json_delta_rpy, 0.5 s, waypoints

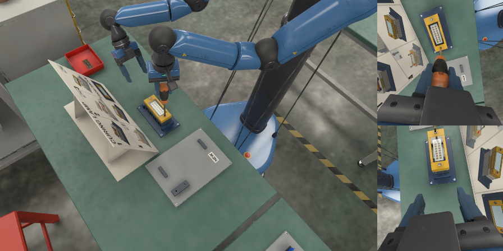R 511 -296 952, 0 57 -82, 100 0 0, 68. L 524 -99 1073, 1 -1 -100, -86 51 -1, 31. Base. Camera 844 347 1824, -35 -34 -88, -76 65 5

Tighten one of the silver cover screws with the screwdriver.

{"right": {"position": {"x": 0.9, "y": 0.0, "z": -0.5}, "rotation": {"roll": -0.1, "pitch": 0.1, "yaw": 0.0}}, "left": {"position": {"x": 0.2, "y": -1.0, "z": -4.4}, "rotation": {"roll": 0.3, "pitch": 0.1, "yaw": -30.6}, "grip": 0.00}, "base": {"forward": 0.1, "left": -0.1, "turn_left": 0.0}}
